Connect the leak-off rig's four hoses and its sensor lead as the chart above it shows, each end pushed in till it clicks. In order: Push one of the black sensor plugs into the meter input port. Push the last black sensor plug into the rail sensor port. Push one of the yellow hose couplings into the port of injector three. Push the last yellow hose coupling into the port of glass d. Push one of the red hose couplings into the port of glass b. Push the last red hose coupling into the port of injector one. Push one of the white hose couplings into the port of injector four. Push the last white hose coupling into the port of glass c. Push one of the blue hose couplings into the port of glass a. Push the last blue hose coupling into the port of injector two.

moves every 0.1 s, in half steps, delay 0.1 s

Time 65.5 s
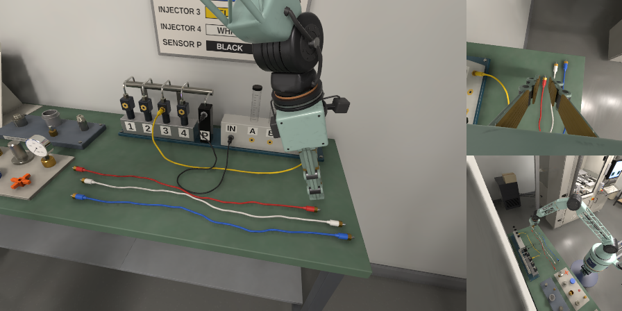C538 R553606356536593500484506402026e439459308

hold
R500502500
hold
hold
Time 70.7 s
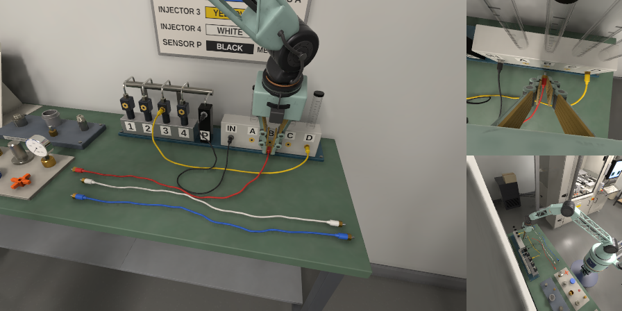C538 R532611405504595531599501484013e442474322

R500500500
hold
hold
R501498504502500499500
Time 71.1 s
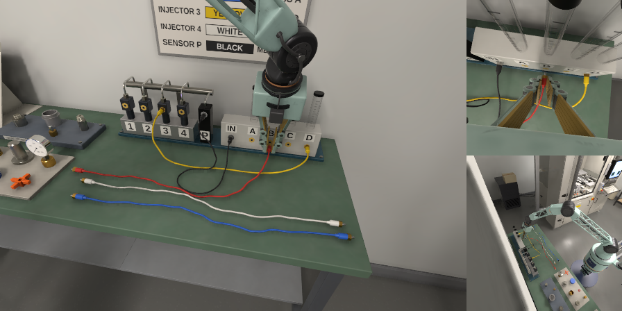C538 R532612406505595532599500484013e442473322

R502498509
R502500509
R502500509
R501500511
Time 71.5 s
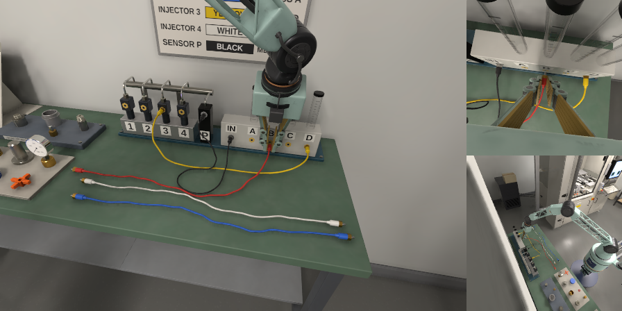C538 R532611407506594533599500484013e442474322

R503500513
R503502513
R504500516
R504500516502500499500
